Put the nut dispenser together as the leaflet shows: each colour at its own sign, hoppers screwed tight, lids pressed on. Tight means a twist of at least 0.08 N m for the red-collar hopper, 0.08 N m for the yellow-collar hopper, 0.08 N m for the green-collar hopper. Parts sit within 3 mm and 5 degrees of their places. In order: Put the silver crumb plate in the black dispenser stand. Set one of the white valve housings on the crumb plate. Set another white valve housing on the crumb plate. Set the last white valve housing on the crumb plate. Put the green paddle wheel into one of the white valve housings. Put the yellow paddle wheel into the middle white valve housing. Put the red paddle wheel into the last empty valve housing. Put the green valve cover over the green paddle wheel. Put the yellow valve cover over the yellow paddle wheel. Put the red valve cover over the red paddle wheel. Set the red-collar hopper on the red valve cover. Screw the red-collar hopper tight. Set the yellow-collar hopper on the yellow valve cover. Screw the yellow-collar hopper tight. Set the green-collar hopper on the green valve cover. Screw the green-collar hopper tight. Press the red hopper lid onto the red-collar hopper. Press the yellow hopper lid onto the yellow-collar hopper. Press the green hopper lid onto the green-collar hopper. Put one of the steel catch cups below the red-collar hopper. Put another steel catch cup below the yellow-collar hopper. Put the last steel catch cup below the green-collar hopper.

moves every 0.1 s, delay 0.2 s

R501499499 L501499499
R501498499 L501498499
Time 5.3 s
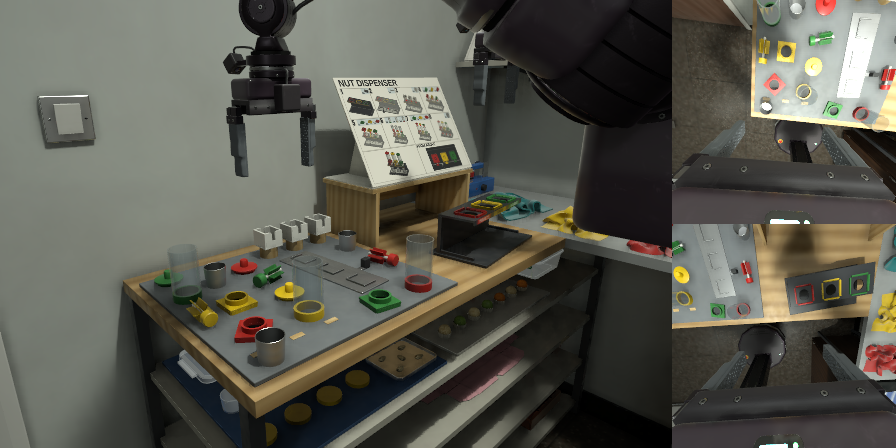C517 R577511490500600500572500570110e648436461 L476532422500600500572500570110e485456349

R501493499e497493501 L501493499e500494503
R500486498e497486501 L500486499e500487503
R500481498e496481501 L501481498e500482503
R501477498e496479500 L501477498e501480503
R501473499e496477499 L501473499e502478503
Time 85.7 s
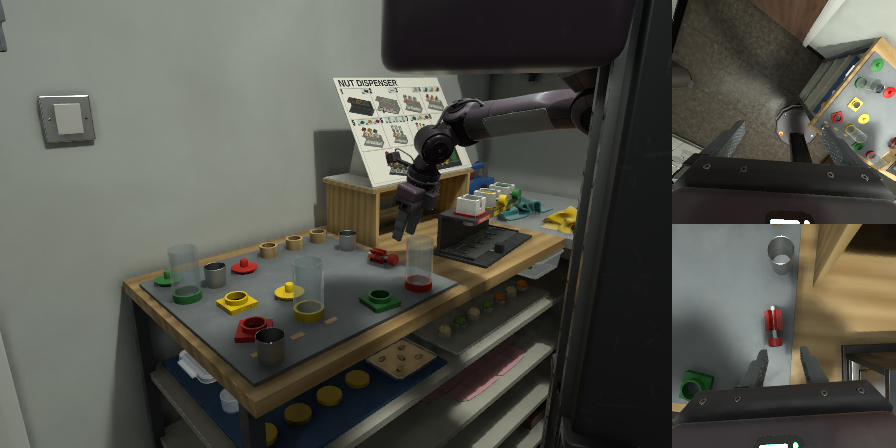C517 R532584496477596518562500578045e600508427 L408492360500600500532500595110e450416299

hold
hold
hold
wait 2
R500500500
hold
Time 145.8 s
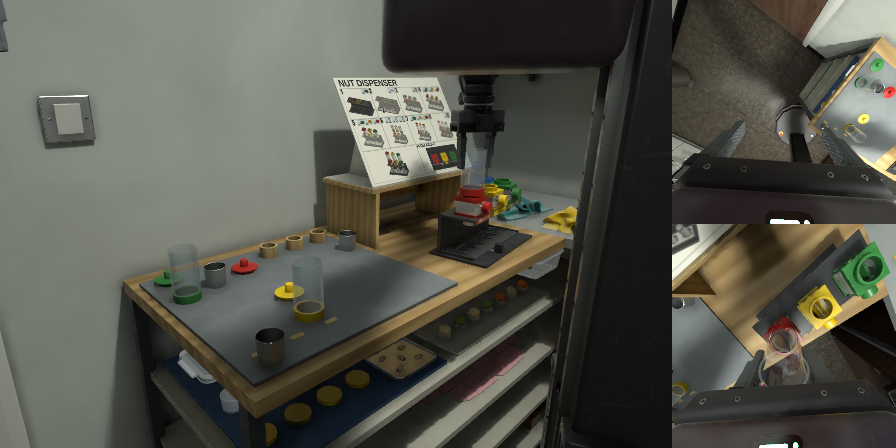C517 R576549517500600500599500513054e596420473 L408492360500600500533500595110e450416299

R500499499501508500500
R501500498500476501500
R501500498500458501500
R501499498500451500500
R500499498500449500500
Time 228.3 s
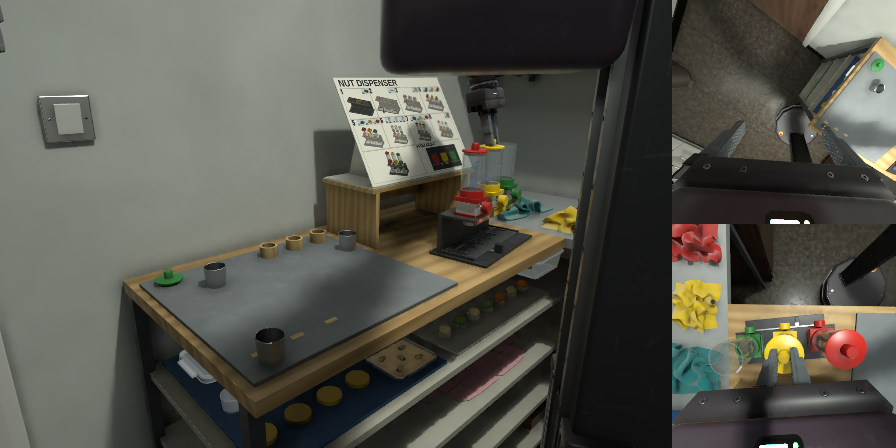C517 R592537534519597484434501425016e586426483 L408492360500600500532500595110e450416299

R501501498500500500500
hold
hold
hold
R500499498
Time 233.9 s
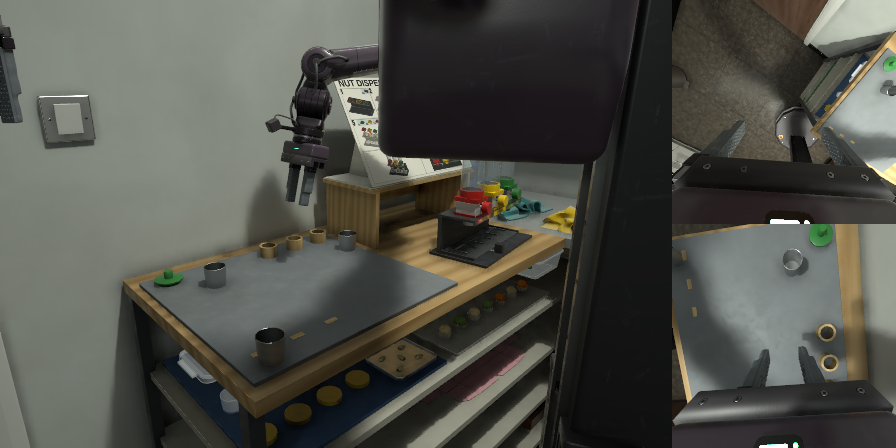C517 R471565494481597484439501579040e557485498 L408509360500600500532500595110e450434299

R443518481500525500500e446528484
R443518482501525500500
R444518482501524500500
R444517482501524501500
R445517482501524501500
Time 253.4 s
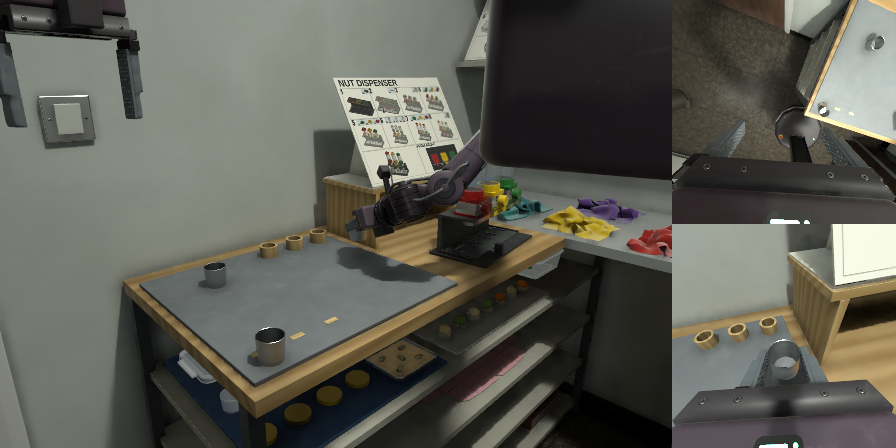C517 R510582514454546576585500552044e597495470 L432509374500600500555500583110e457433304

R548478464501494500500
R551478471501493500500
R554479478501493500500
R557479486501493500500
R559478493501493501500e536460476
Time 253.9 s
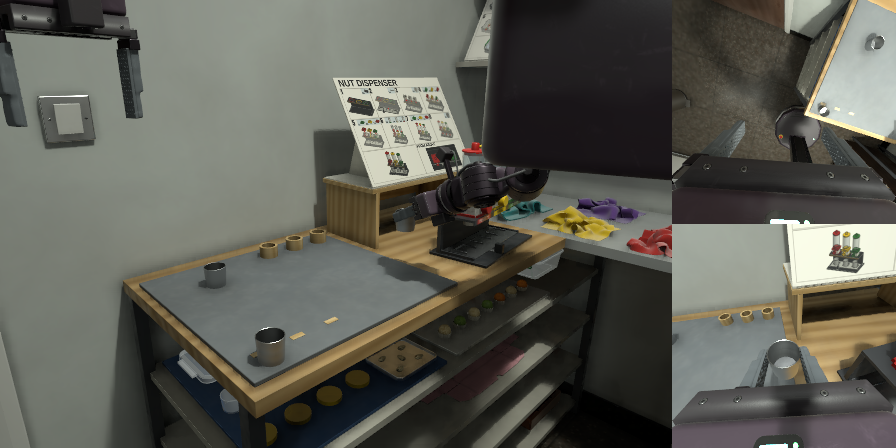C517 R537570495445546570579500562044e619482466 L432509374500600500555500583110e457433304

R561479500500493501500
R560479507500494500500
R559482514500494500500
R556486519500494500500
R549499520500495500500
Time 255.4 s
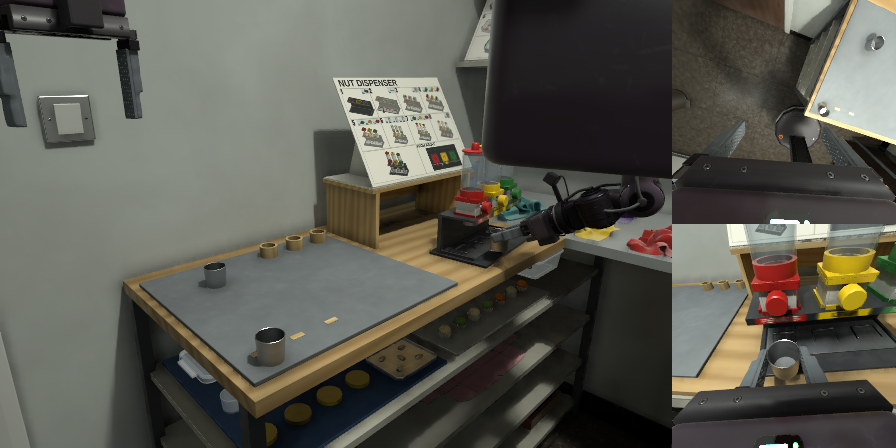C517 R590587505432545558565500576044e624483463 L432509374500600500555500583110e457433304

R500501499
hold
hold
R493500505
R485501511
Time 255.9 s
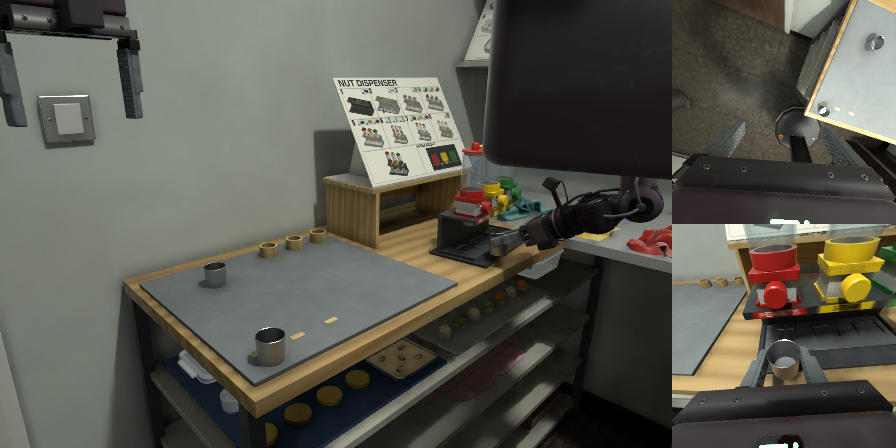C517 R590589505433546558565500576044e624486463 L432509374500600500555500583110e457434304

R481502515
R480502517
R481502516
R483502513
R488501509
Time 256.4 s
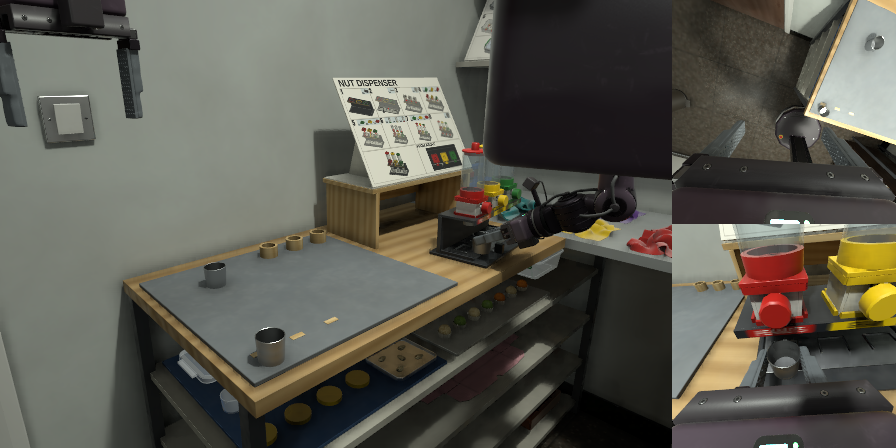C517 R581590513433545558565500576044e622486463 L432509374500600500555500583110e457434304

R492500506
R496500503
R498501501
hold
hold
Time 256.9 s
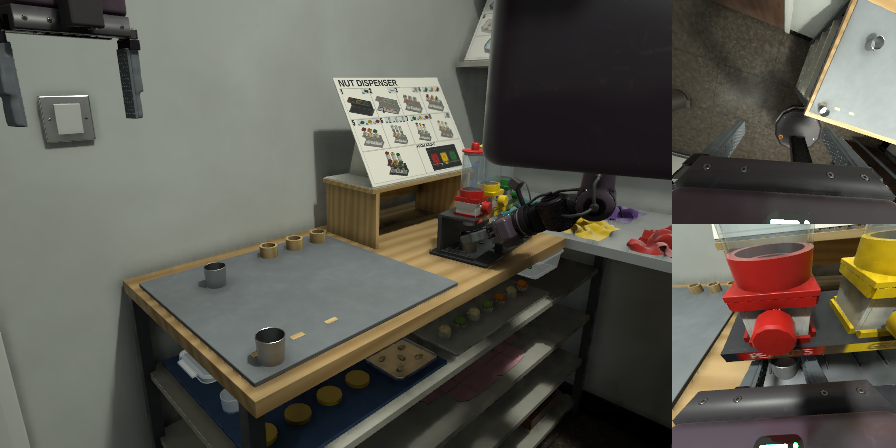C517 R576592517433546558565500576044e621487464 L432509374500600500555500583110e457434304

hold
R500499499501500500516
hold
hold
hold
hold
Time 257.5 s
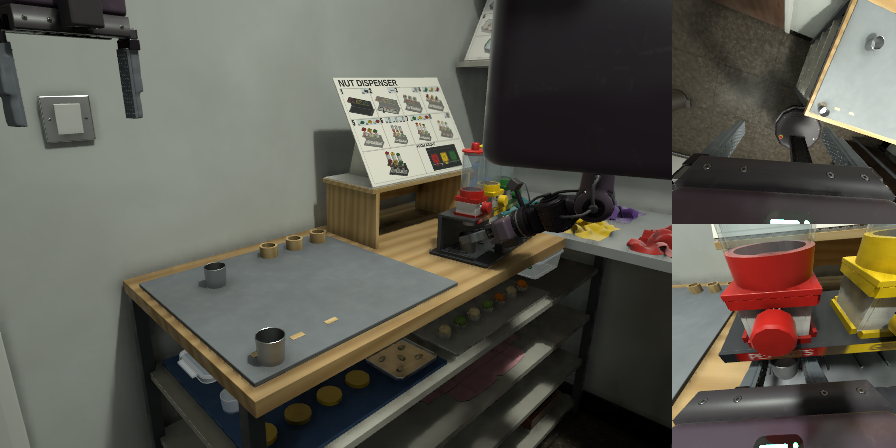C517 R576592518433545559565500576047e621488464 L432509374500600500555500583110e457434304

hold
R507498493
R517497484
R524496474500499500500
R525495466500498500500
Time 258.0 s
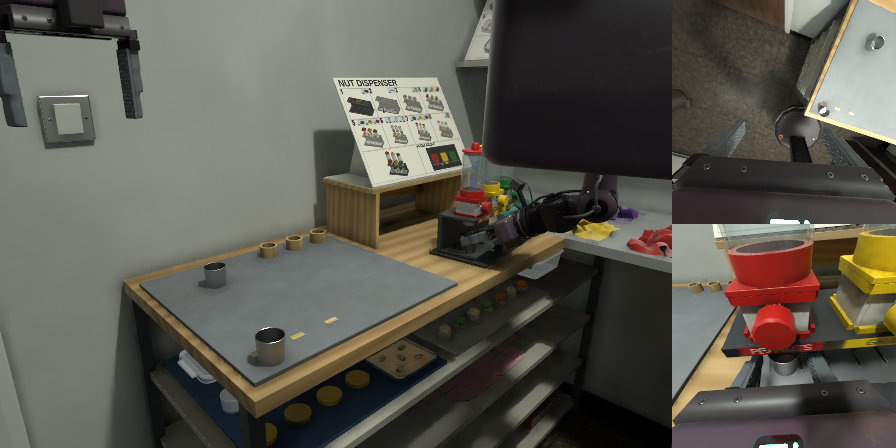C517 R578592516433545558565500576060e621488464 L432509374500600500555500583110e457434304

R515494458500496500500
R498494450500494500500
R484494446500491501506
R476493446501490501500
R472493445501490500500
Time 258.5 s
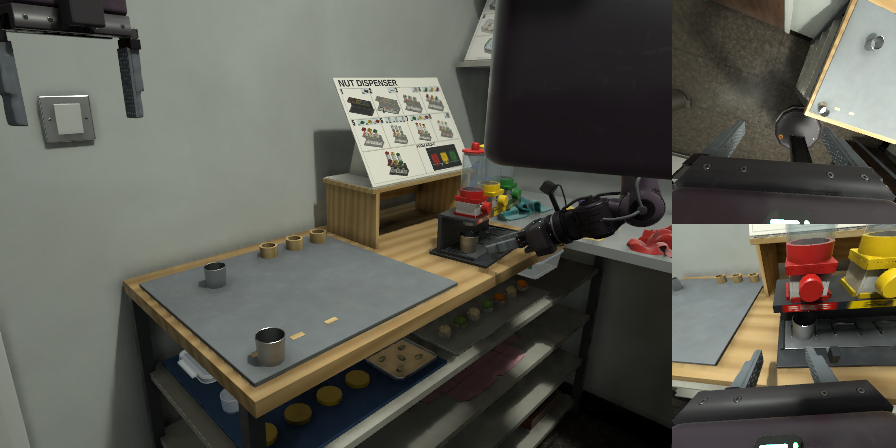C517 R584589494429546553560500580060e624486462 L432509374500600500555500583110e457434304

R470493444500489500500
R468492445500489500500
R467493447500489500500
R464493449500489501500
R461492452500489501500
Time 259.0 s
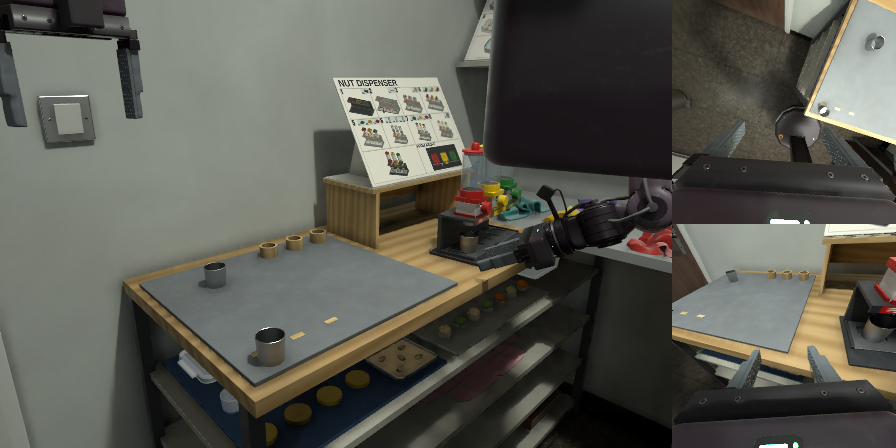C517 R568585464420546539543499590066e624486462 L432509374500600500555500583110e457434304

R458493455500489500500
R457495458500488500500
R456496460499488500500
R454495462499489500500
R453494464500489500500
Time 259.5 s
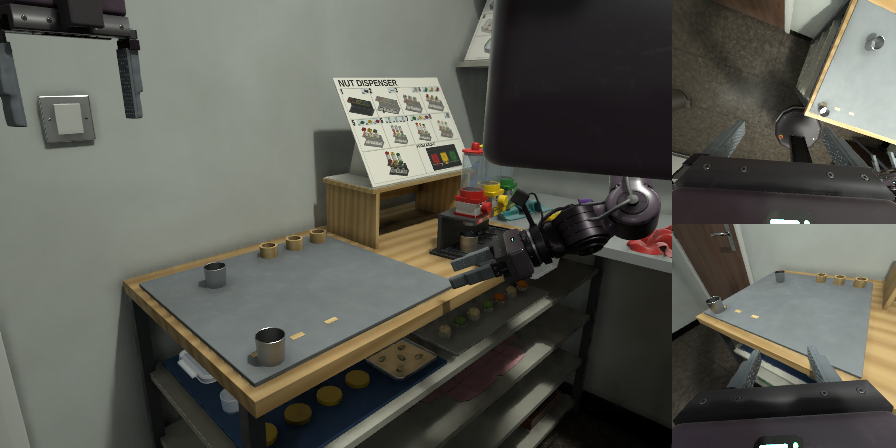C517 R546583439413545521523499597066e622490462 L432509374500600500555500583110e457434304

R451494467500489500500
R449494469500489500500
R447493471500489500500
R445492474500489500500e473515505
R445492476500489500500e468514506
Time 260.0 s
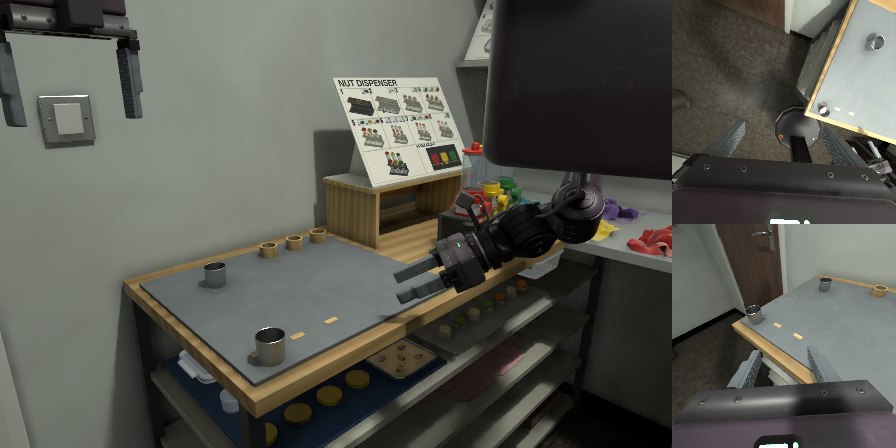C517 R519580420411545503503500600066e615498463 L432509374500600500555500583110e457434304

R445493478500490499500
R445495479500490499500
R450499483500491500500
R458503487500493500500
R469507490500494500500
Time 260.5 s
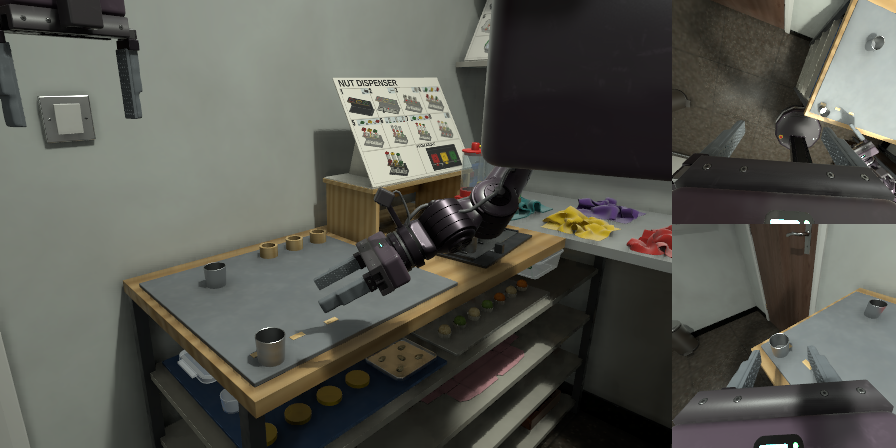C517 R488577408412545485483499599066e598507465 L432509374500600500555500583110e457434304

R481508494e479505498
R490506497500498500500
hold
hold
hold
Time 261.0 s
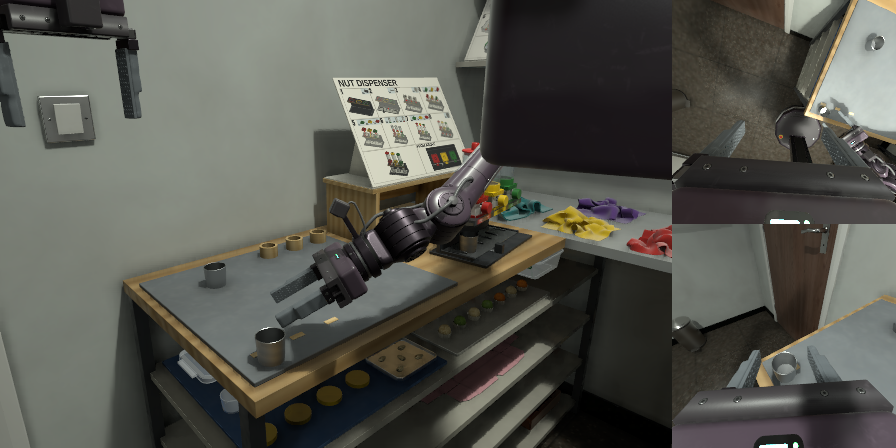C517 R475580404413545479476499597066e585512463 L432509373500600500555500583110e457433304

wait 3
R502500500
hold
R501500500
hold
hold
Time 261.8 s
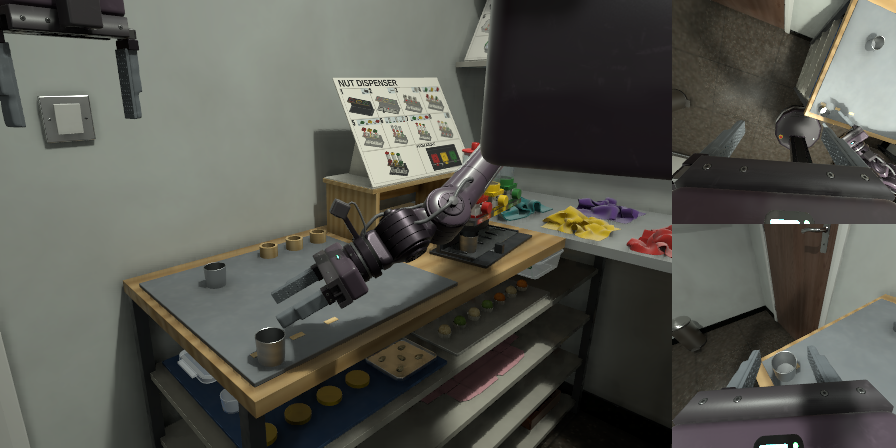C517 R475580404414545479476499597066e585512463 L432509373500600500555500583110e457433304

R492507496
R486516493
R489522494
R496524497
R501520499
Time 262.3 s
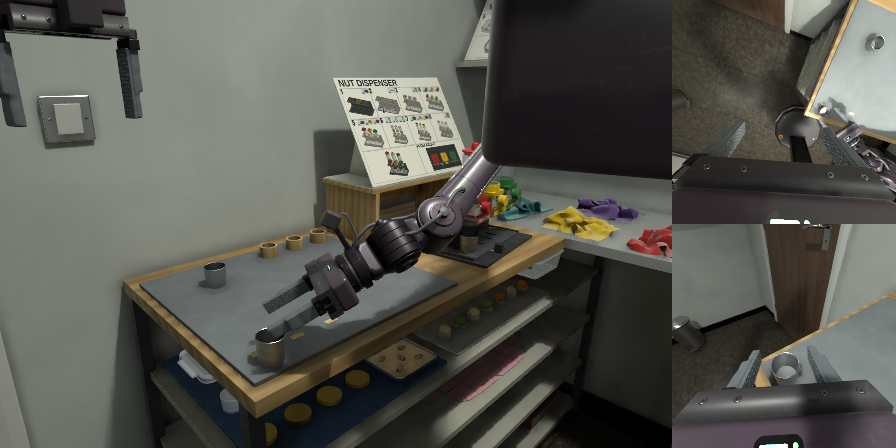C517 R471585403413545478476499597066e582515461 L432509374500600500555500583110e457433304

R502513500
R502506500
hold
hold
R500500499500500500474
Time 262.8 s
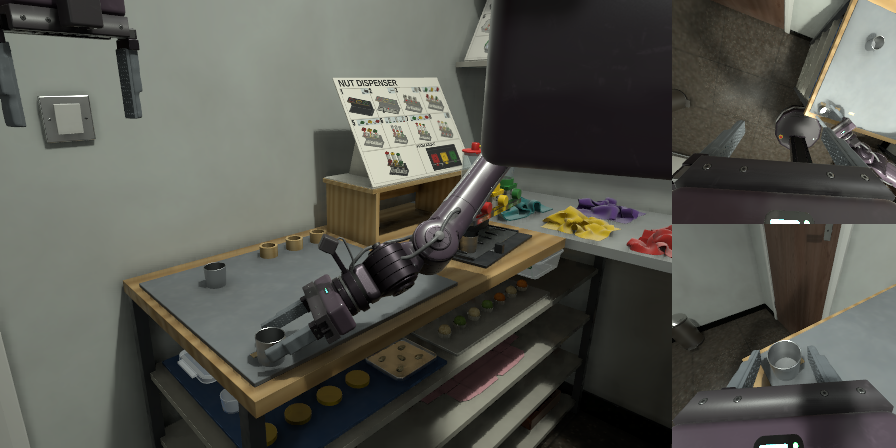C517 R471593402413545479476499597066e580519457 L432509373500600500555500583110e457433304

hold
R501499500
hold
hold
hold
hold
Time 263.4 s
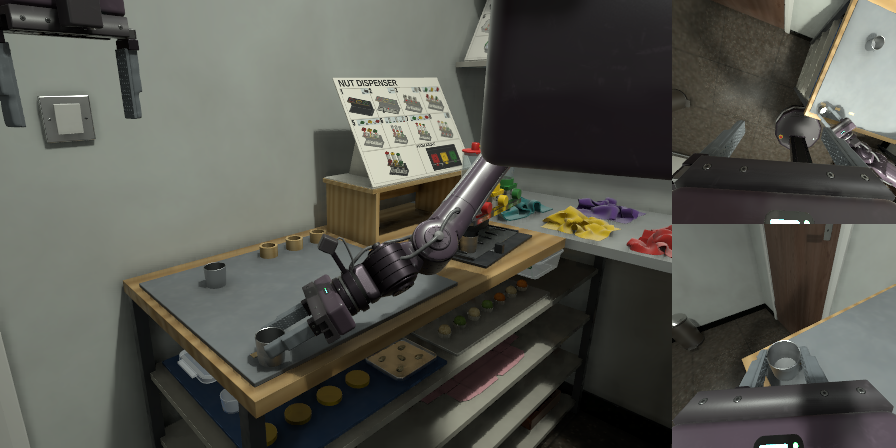C517 R471593402414545479476499597044e580519457 L432509373500600500555500583110e457433304

R501499499500500500494
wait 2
R504489502500501500500
R510479506500502500500
R525478513500504500500e521483514
R540483520499506500500e531481513
R549487526499508501500e539479510
R553489528500509501500e541478506
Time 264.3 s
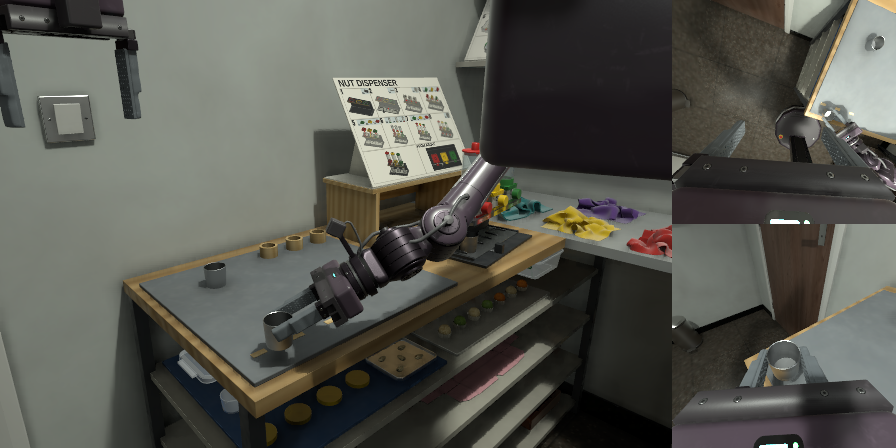C517 R476587405413546481479500598044e585515461 L432509373500600500555500583110e457434304

R554491530501509500500e540475504
R553491531500509500500e538472503
R551490532500510501500e534472501
R550489532500510501500e531470499
R551489534500509500500
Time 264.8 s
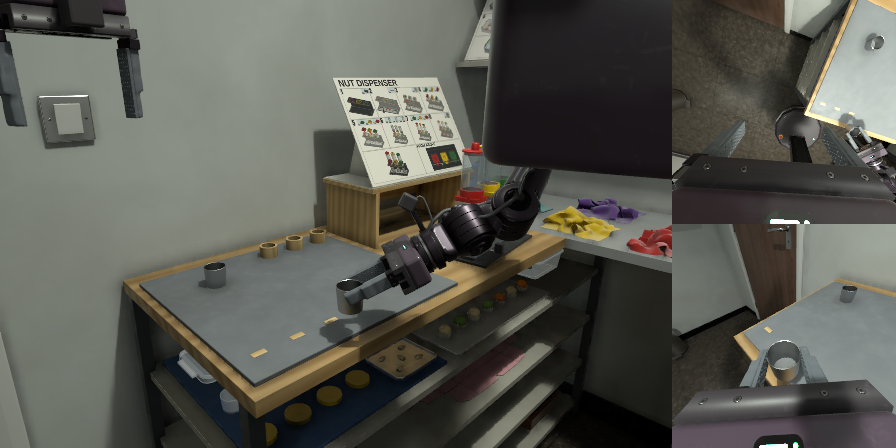C517 R504581422411546495495500600044e607501465 L432509374500600500555500583110e457433304

R552489536500509500500
R550488536500510501500
R548489536500510501500
R547489537501509500500
R546489538501509500500
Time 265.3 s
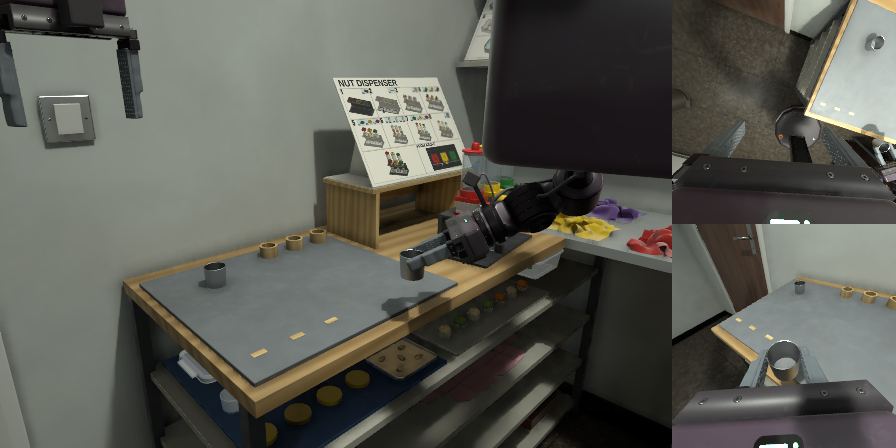C517 R531575442412546512513500599044e623482464 L432509374500600500555500583110e457433304

R546490539500509500500
R546490539500510500500
R545490539501510500500
R543490539501509501500e507485493
R543490539500509501500
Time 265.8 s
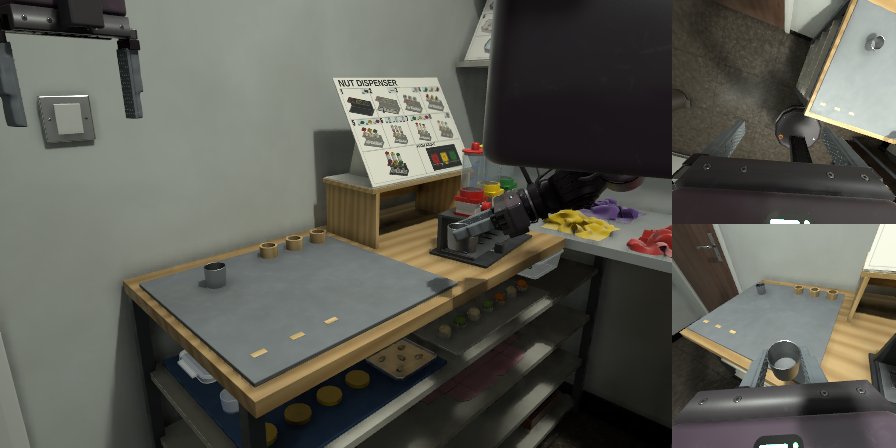C517 R557569464415546527530500595044e629466461 L432509374500600500555500583110e457433304

R542490540500510500500
R543491541500510499500
R542490542501510500500
R540489545501509500500
R537489546500509500500
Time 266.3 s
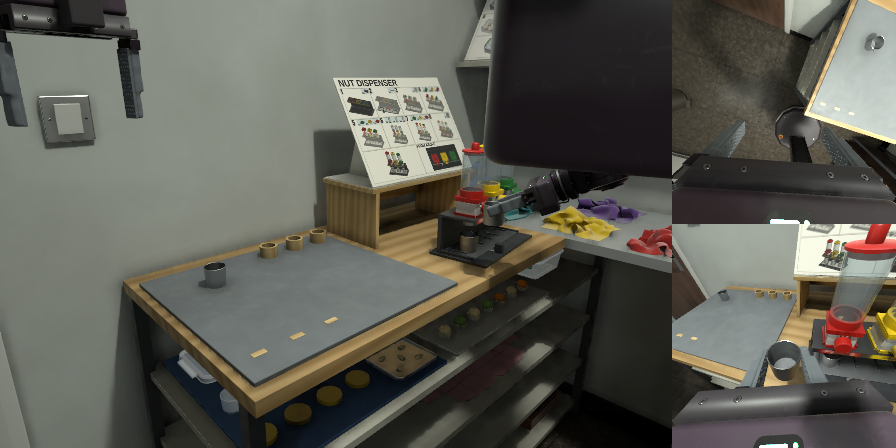C517 R580564487421546541547500588044e632459457 L432509374500600500555500583110e457433304

R535489545500509500500
R534491542501509500500
R527501534501508500500
R520514526500506500500
R512531516
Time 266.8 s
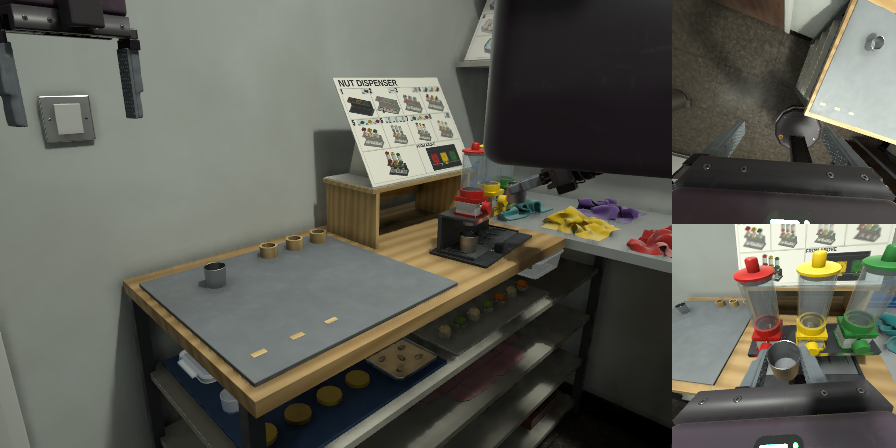C517 R600559513429546554561500579044e633458457 L432509374500600500555500583110e457433304

R505544507
R501548502
R500544500e488550500
R500534497
R502523496
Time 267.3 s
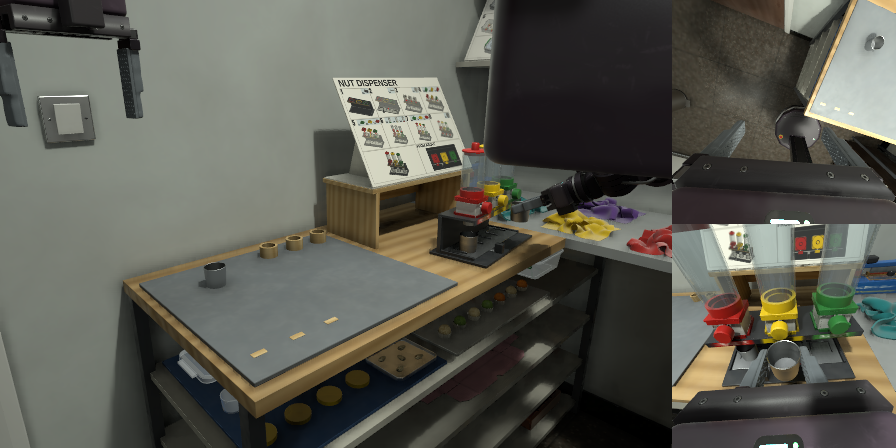C517 R606577522432546557565501576044e625481462 L432509374500600500555500583110e457433304

R500513497501501500500
R501509498
hold
hold
hold
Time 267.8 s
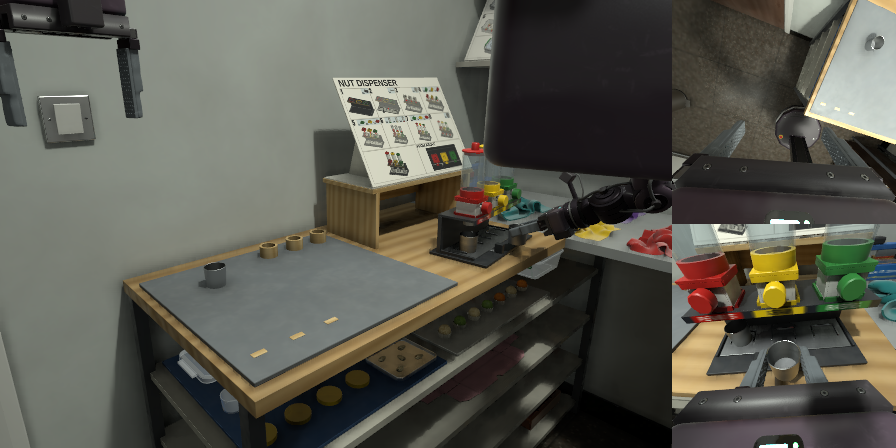C517 R606589522432545558565500576044e624495460 L432509374500600500555500583110e457434304

R500499498
hold
hold
R500498498
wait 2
R500499498
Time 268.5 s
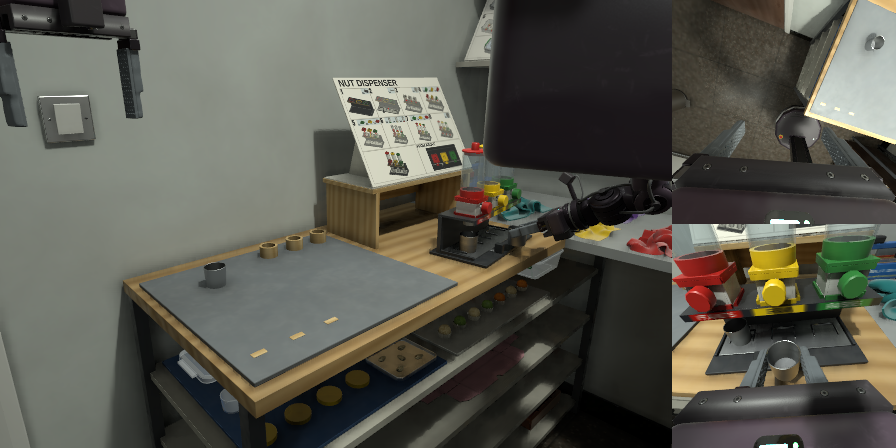C517 R606589522433545558565500576044e624495460 L432509374500600500555500583110e457434304

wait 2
R492500506
R484501513
R479502517
R479503517
R480502517
R482501516
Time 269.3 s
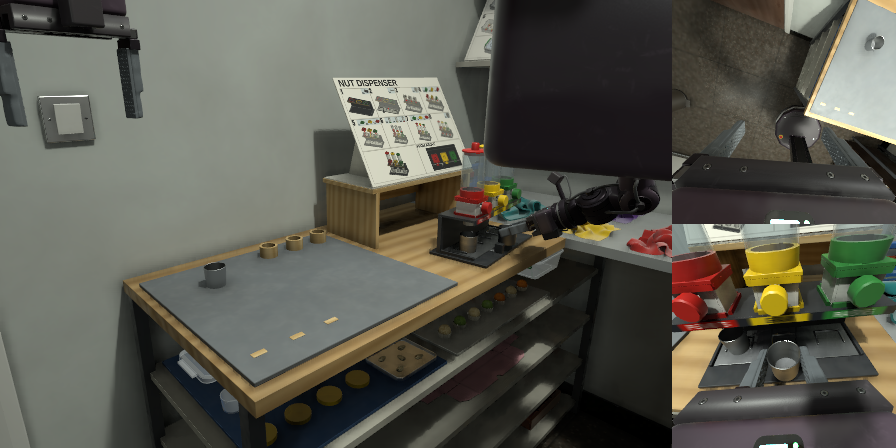C517 R600590527432545558565500576044e622495461 L432509374500600500555500583110e457434304

R486500511
R490500506
R494500503
R497501501
R499500500
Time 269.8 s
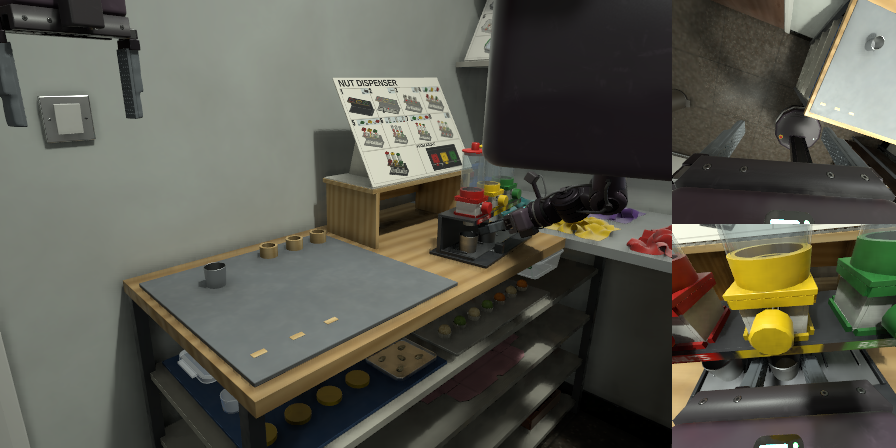C517 R591591534432545558565500576044e619496462 L432509374500600500555500583110e457434304

hold
R500499499
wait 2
R500498499
R499497499
hold
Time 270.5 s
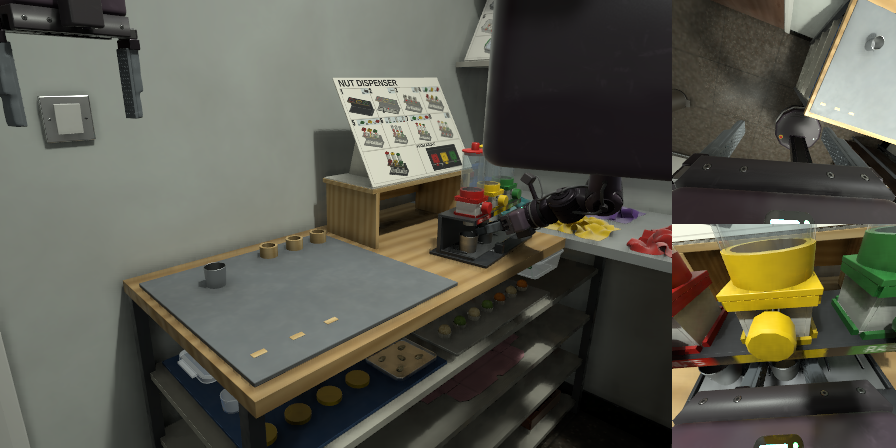C517 R590592535432545558565500576044e619497462 L432509374500600500555500583110e457434304

R500499499
hold
R500499499
hold
hold
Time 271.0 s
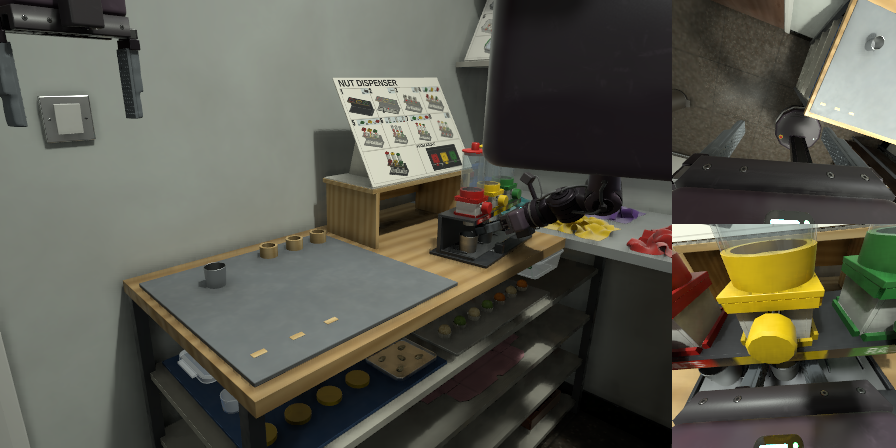C517 R589592535432545558565500576044e619497462 L432509374500600500555500583110e457434304

R500499499500500500516
hold
hold
hold
hold
hold
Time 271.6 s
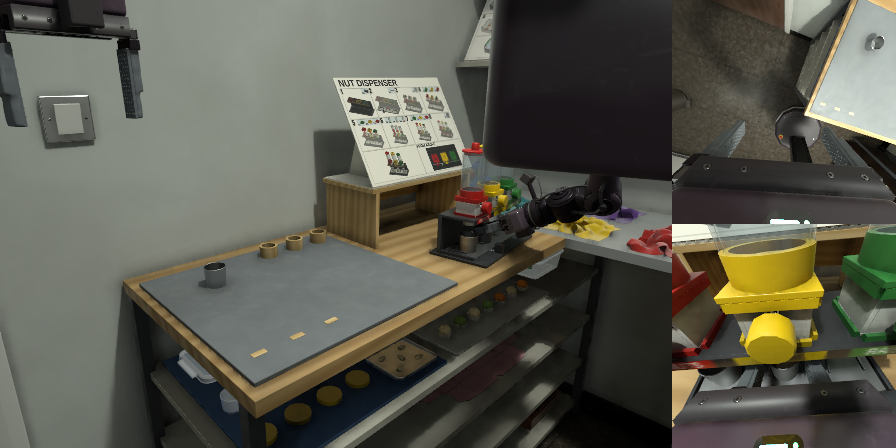C517 R589592535432545558565500576057e619497462 L432509374500600500555500583110e457434304

R502498497
R511497488
R522494479
R527489474
R525481475
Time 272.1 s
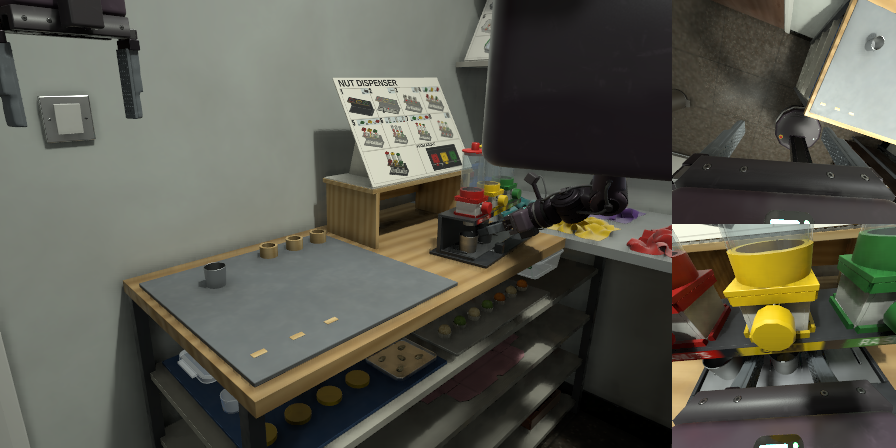C517 R593592532433545558565500576060e620496462 L432509374500600500555500583110e457434304

R515466482
R504451488500499500506
R496444489
R491447485500498500500
R482464474500496500500e509457490
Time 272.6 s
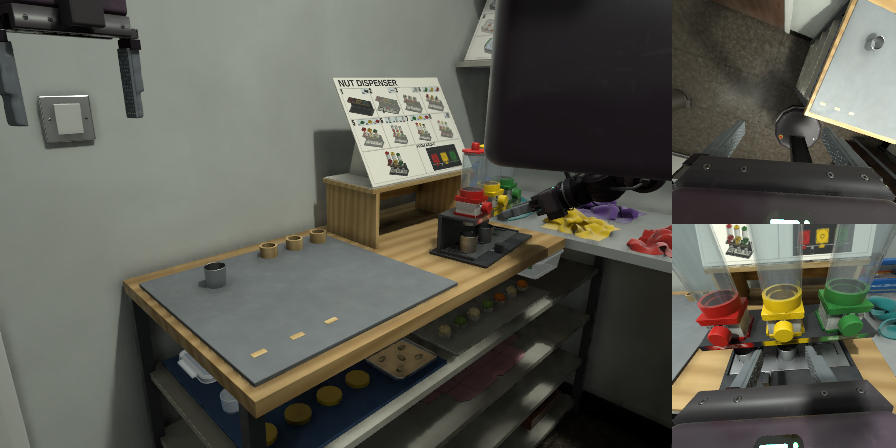C517 R601574523433546558565500576060e626479462 L432509374500600500555500583110e457434304

R473482464500495500500e506472491
R465494456500495501500e503486495
R460500452500494501500
R457502452500493500500
R456503453500493500500
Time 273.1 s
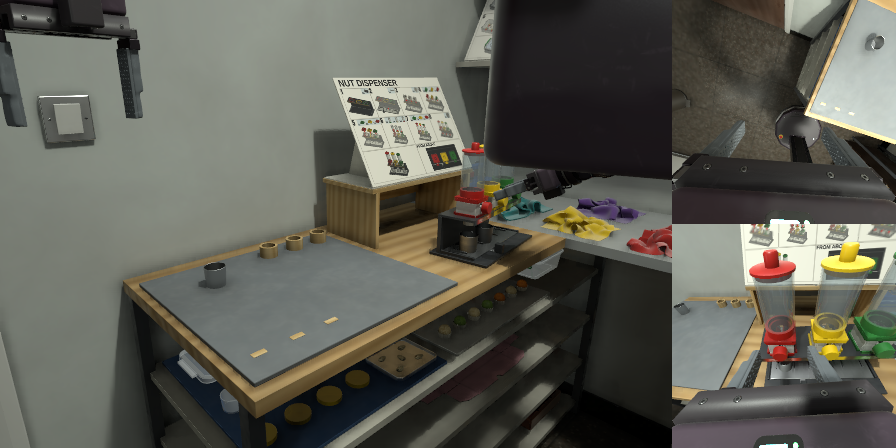C517 R588561505429546554560500580066e631457458 L432509374500600500555500583110e457433304

R455505455500493500500
R454506458500493501500
R451507462500493501500
R449506465500493500500
R447505467500493500500
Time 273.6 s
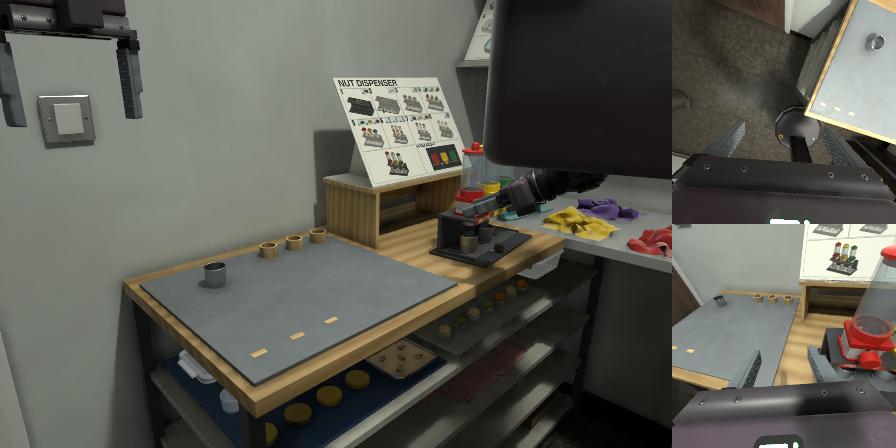C517 R563564481423545544550500587066e630460459 L432509374500600500555500583110e457433304

R445505469500493500500
R443504473500492500500
R443504476499492500500
R443504481499493500500
R442505485500493500500
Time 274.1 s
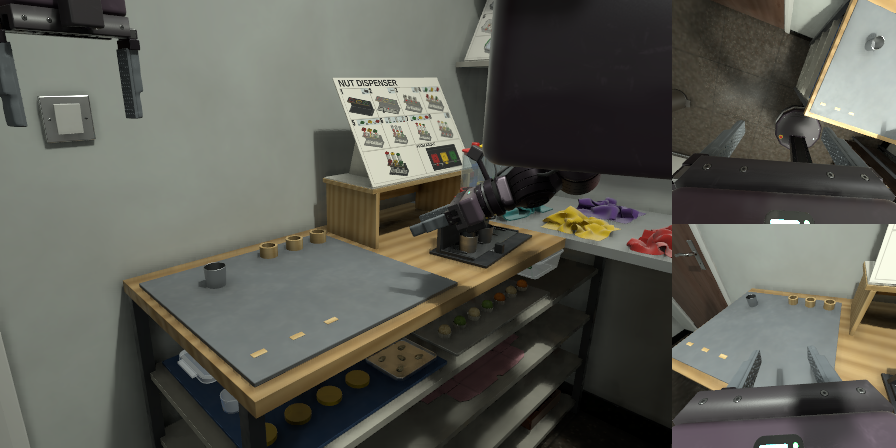C517 R533568464417545533537500593066e626473463 L432509374500600500555500583110e457433304

R440504488500493500500
R440504492500493499500
R439503497500493499500e468525508
R438503502500493500500
R439503506500493500500
